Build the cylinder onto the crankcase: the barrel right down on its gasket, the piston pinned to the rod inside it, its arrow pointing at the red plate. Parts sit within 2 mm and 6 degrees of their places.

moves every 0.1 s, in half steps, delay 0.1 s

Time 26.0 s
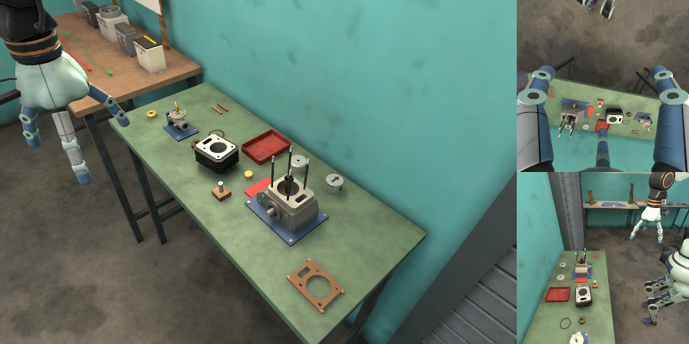C544 R425590355500600500460500592142t500418647i571541647m429541647e380505284

hold
B501499502
B505495508
B511491515
B516486523
B521482530
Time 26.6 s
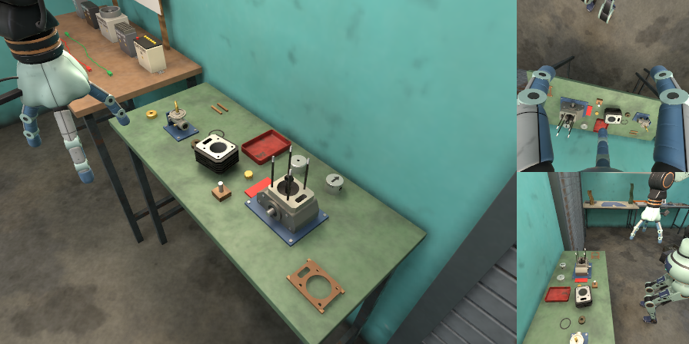C544 R426590355500600500457500591142t500418647i571541647m429541647e382505283

B525479536
B529476542
B533473548
B537470552
B539468556
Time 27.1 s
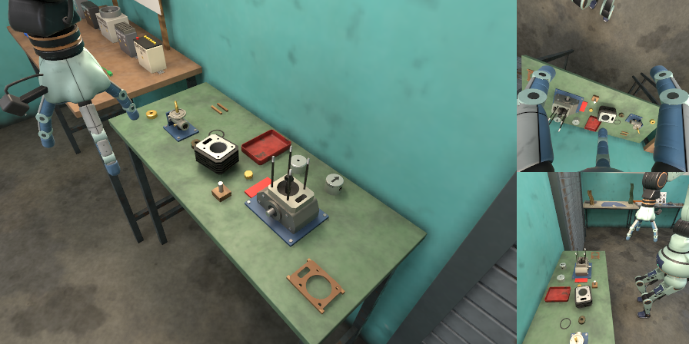C544 R432590358500600500444500583142t500418647i571541647m429541647e399505280

B541467559
B543466561
B543466561
B543466561
B542466560
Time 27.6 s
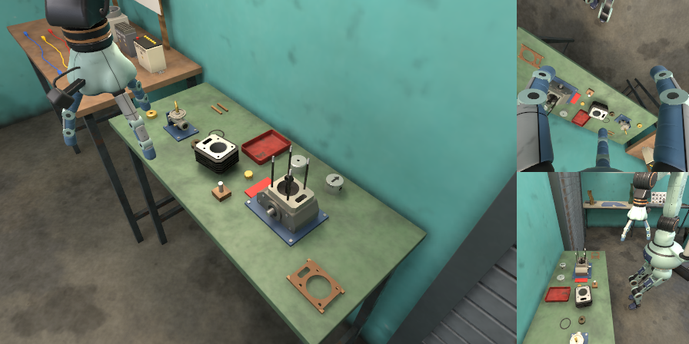C544 R439590364500600500428500569142t500418647i571541647m429541647e425505281

B541467559
B539469556
B536471551
B532473546
B528476541
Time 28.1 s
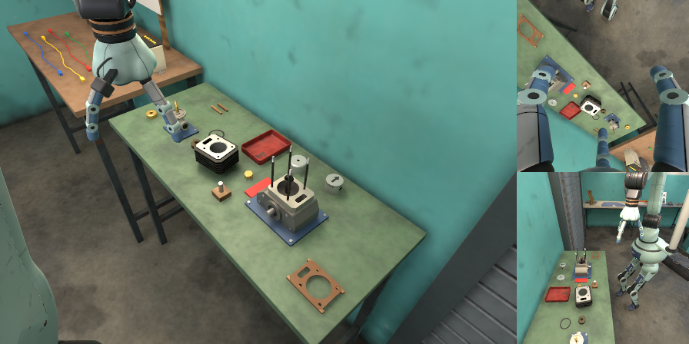C544 R445590372500600500414500551142t500418647i571541647m429541647e449505287

B524480535
B519484528
B514488521
B509492514
B504496506
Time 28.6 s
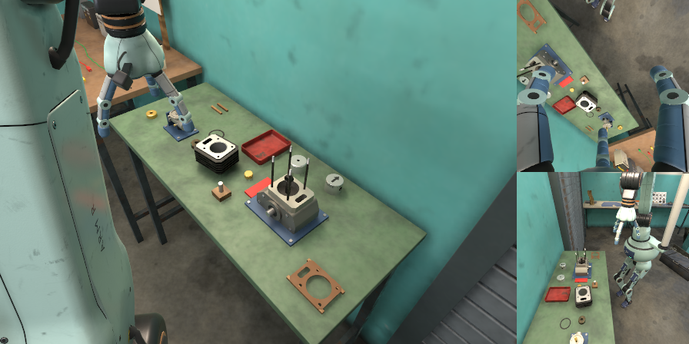C544 R448590376500600500409500541142t500418647i571541647m429541647e462505293

hold
hold
hold
hold
R519512493498516501500t500503500i497498500m503498500
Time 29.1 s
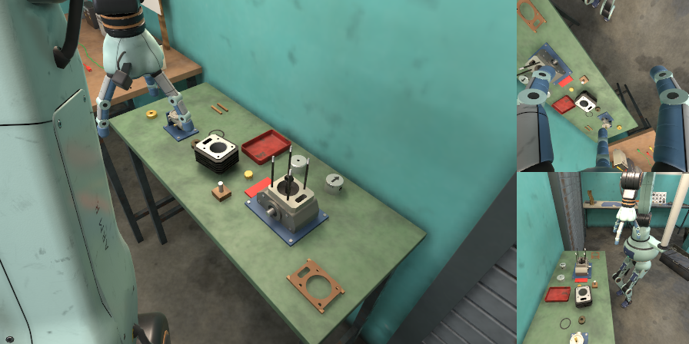C544 R447590376500600500408500540142t500418647i571541647m429541647e463505293

R539528483498534499500t500512500i490494500m510494500
R558540476496550499500i490494500m510494500
R569546471496564499500t500510499i491495499m509495499
R572550468495570497500t500506500i492496500m508496500
R572552468497570497500t500505500i496498500m504498500
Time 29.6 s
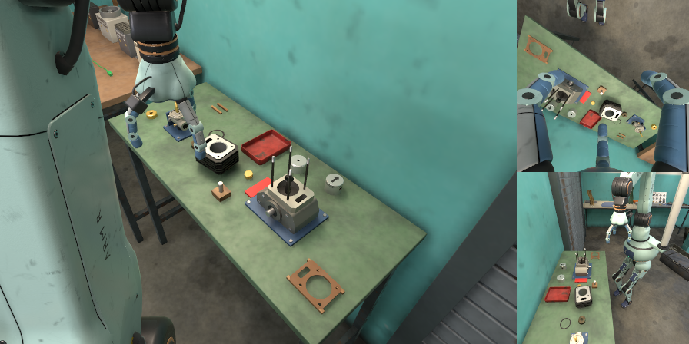C544 R461600370499600497434502575119t500432647i558533647m442533647e465504292

R575552469497570497500t500500501i497499501m503499501
R577550471497572497500t500505501i487492500m513492500
R578550473496570495500t500502500i499499500m501499500
R578550473498570494500t500501499i500500499m500500499
R574550474498570494500t500500499i505503499m495503499
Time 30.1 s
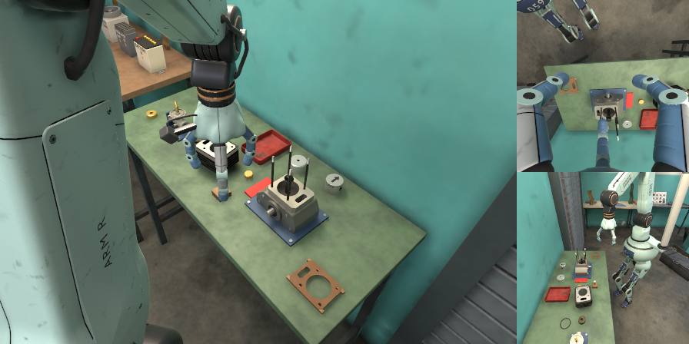C544 R482614362499600494495506600103t500437647i550529647m450529647e467505293

R569550473498570494500
R564552470498570494500i502501500m498501500
R562552469498570494500
R564552468500570494500
R562552471500570494500
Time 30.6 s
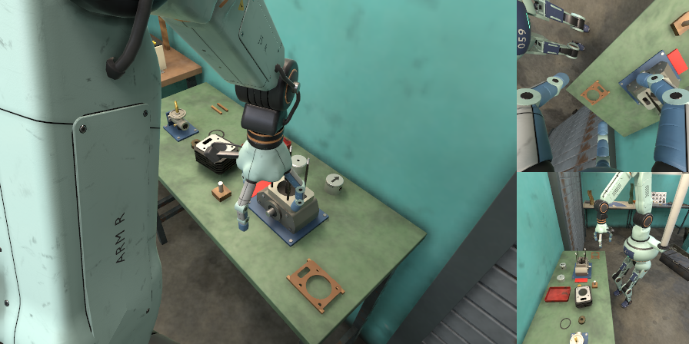C544 R499627354498600494554506584109t500437647i554531647m446531647e473507299

R561554473501570496500
R558554476501570496500
R556552477500570494500
R550550478500568494500
R546550477503570495500
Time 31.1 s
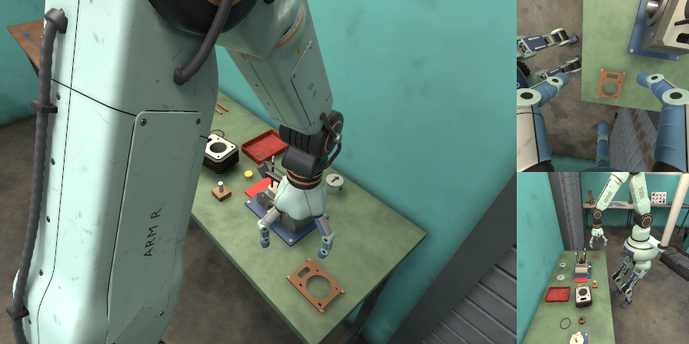C544 R517643346499600495597503524109t500437647i554531647m446531647e483512306

R544550478503570495500
R539550483503570495500
R532552487503570497500
R524552489503570497500
R520554490503568497500
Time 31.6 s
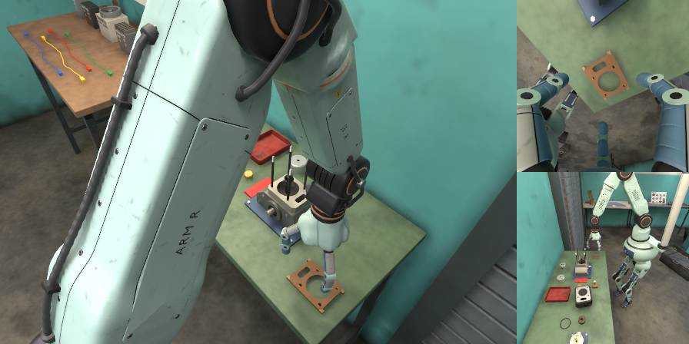C544 R527657341499600498591500458109t500437647i554531647m446531647e495519313

R512548492501560498500
R507540496501548498500
R502540499501528498500
R498540501
R498524501
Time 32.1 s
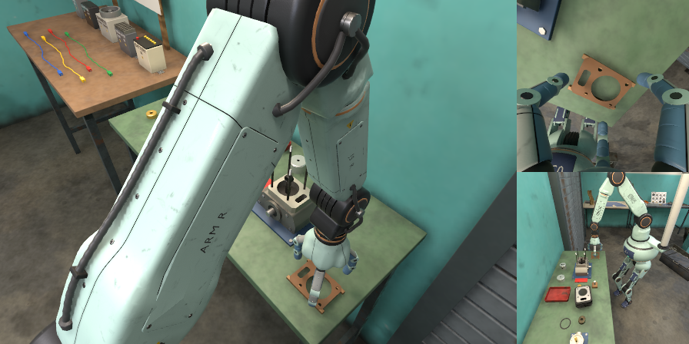C544 R530670340500600500564500424109t500437647i554531647m446531647e503527318

R500508500
R499500498500500500500
hold
R500500500
hold
R500502500
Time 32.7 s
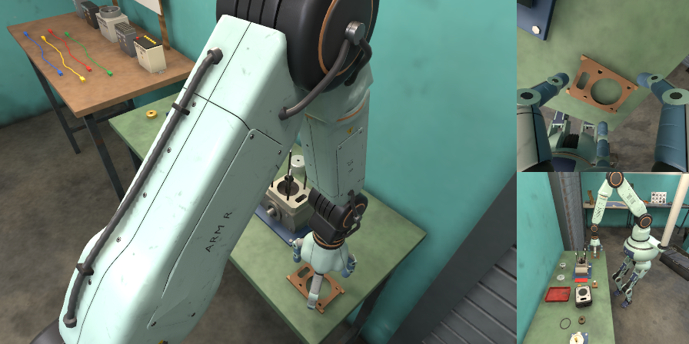C544 R530672340500600500565500424109t500437647i554531647m446531647e504529320

R500512500
R500522500
R500526500
R498524499
R498516501
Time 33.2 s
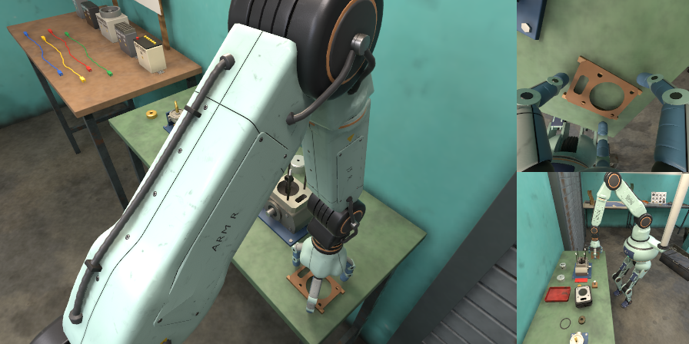C544 R530676340500600500565500424109t500437647i554531647m446531647e506532322

hold
R500502500
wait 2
Rt500506500i496498500m504498500
hold
Ri496498500m504498500
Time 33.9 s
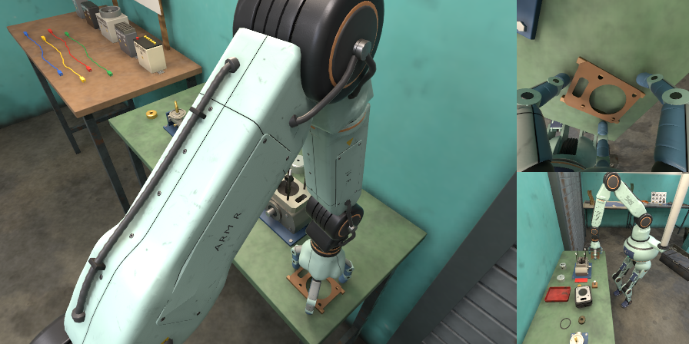C544 R529678340500600500565500424105t500441647i553530647m447530647e507533323

Ri495497500m504497500
Rm505497500
Rt500501500i495497500
Rt500502500i495497500m505497500
Rt500503500i495497500m505497500
Rt500503500i495497500
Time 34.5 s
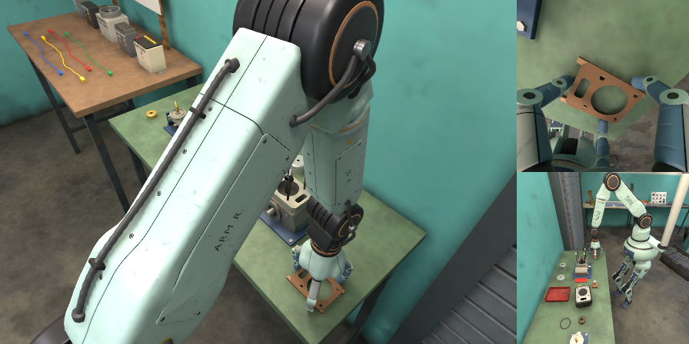C544 R529678340500600500565500424092t500444647i546527646m454527646e507533323

Rt500499500i499500500m500500501
Rt500501500i496498500m505498500
hold
Rt500502500m504498500
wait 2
R500486500
R500470500500496500500
R499460502502482499500
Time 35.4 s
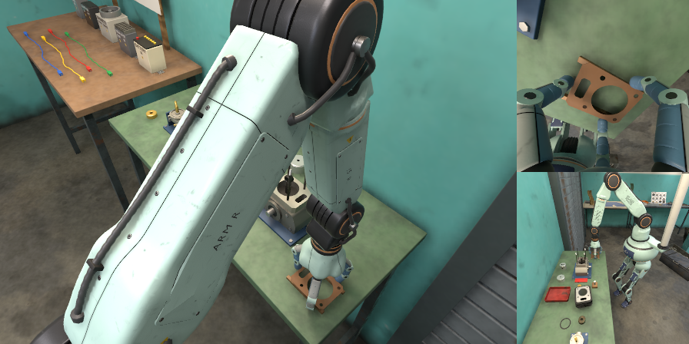C544 R529676340500600500565500424090t500445647i546526646m455526647e507532323

R499452504504464501500
R499444511504452501500
R496440516504448499500
R495438518506446498500m504499500
R497438519506444498500
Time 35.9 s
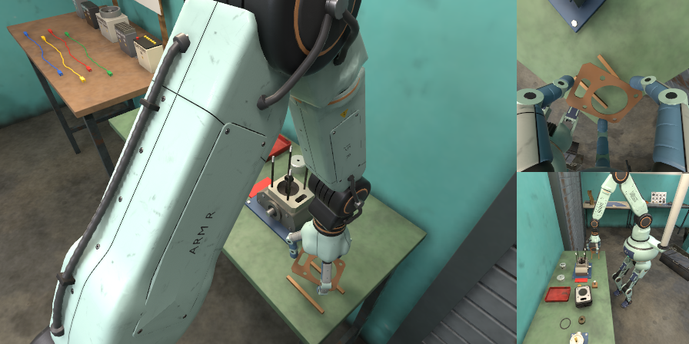C544 R529661343500600504589501455090t500445647i546526646m455526647e499523315

R499438525505446496500i496499500
R499440534507446496500
R495446535507446496500
R493450537507446496500
R494452539507444496500
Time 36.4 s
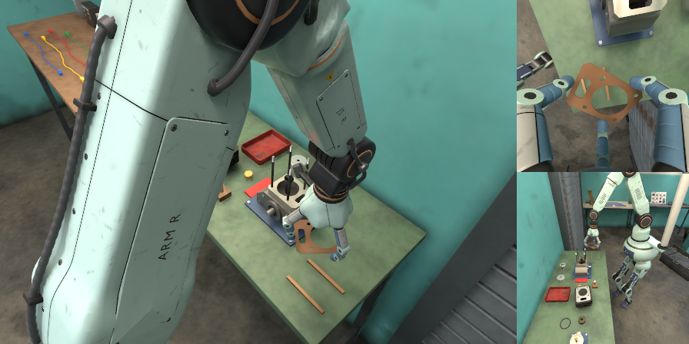C544 R528647350501600510600499501090t500445647i546526646m455526647e490515308

R495454541507446496500
R496456545507446496500
R494458547505444495500
R492462548505446495500
R490466546505446495500
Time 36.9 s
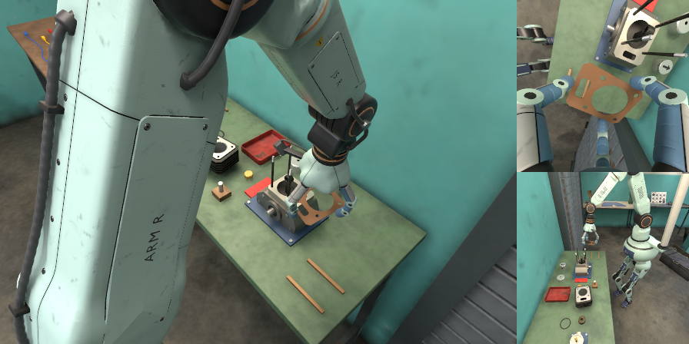C544 R526633363499599516583492556090t500445647i545526646m455526647e485512305

R487472545503444495500
R487478545502446493500
R488482547502446493500
R487484545500446494500
R489488542500446494500
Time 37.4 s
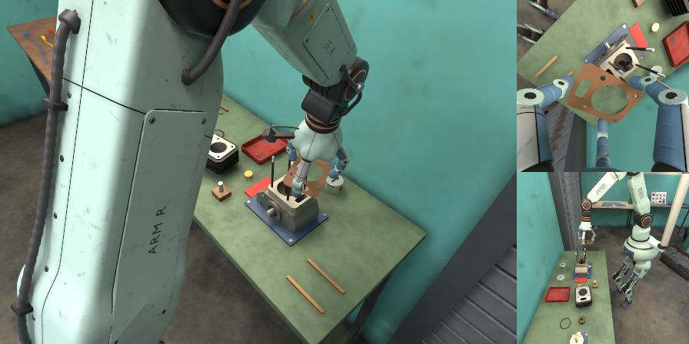C544 R523626376496599516543487589090t500445647i545526646m455526647e484513308

R488492541500446494500i495499500
R490494538498446492500
R491496536495446491500
R492498531495446491500
R491502527496446493500
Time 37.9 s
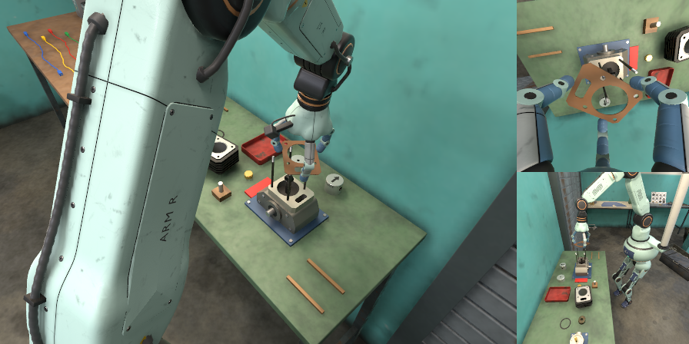C544 R520624386496599511491488599090t500445647i545526646m455526647e485516315

R492502525494446493500
R491502521492446492500
R494504516492448492500
R496508509490456494500m505499500
R501516504493472498500
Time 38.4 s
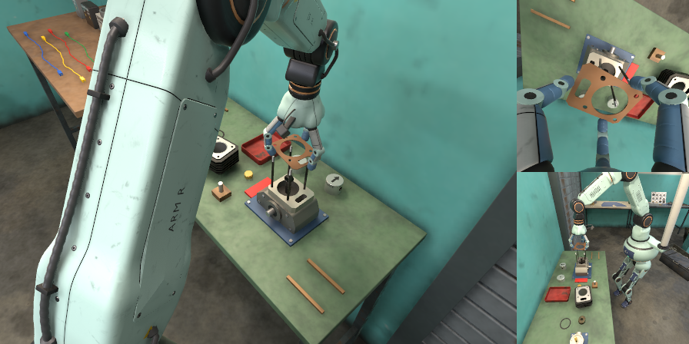C544 R518625392499600503443497582090t500445647i545526646m455526647e485520321

R500522500498488499500
R500516500499496498500i496498500
hold
hold
hold
R498508501i495499500m504499500
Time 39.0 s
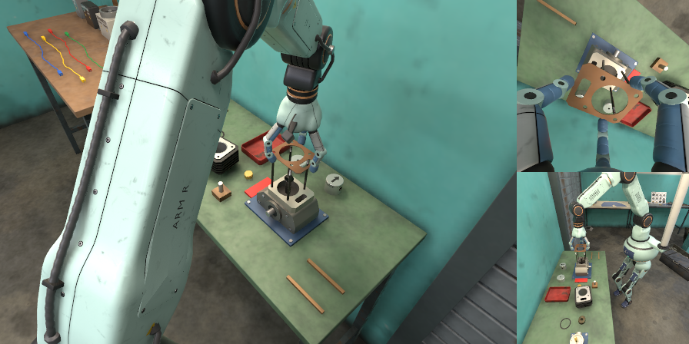C544 R518628392500600500436500577090t500445647i546525646m455526647e485522324

R498516501
R498518501
R501516502502500501500
R500516500
R500518500500500500500
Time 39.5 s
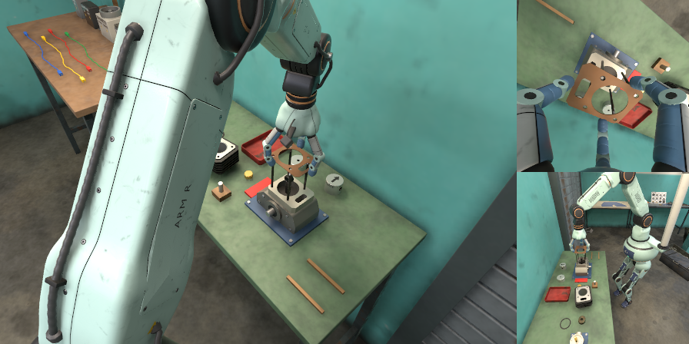C544 R518632392500600501436499577090t500445647i545526646m455526647e486523325

R500524500
R501534502
R502542501
R502548501
R500548500
